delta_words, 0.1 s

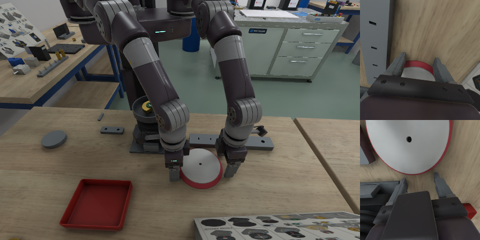R -13 480 292, 0 100 0, 9 0 -100, 70. L 160 481 307, 0 100 0, 9 0 -100, 70. Base. Camera 499, 1 68 73, 100 -2 0

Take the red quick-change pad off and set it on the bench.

R right 1 down 1 L down 2 B500500500
